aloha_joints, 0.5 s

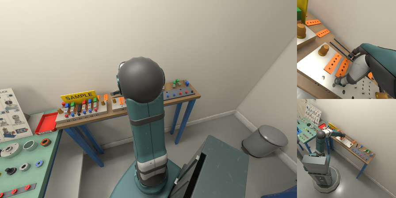R joints 34 7 124 12 3, 468 -259 46, 2 2 -100, 80 -60 0, 46, tips 15 5 124, 15 87 125, 6 45 65. Torso joints 544. Base. Head -53 44. Camera -11 107 600, 43 -57 -69, -80 -60 0
[0.599, 0.121, 2.170, 0.206, 0.049, 0.48, 0.015, 0.005, 0.124, 0.015, 0.087, 0.125, 0.006, 0.045, 0.065, 0.544, 0.000, 0.000, 0.000, -0.924, 0.768]

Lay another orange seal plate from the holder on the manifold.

[0.599, 0.121, 2.170, 0.206, 0.049, 0.58, 0.015, -0.003, 0.124, 0.015, 0.096, 0.125, 0.006, 0.044, 0.067, 0.544, 0.000, 0.000, 0.000, -0.923, 0.767]
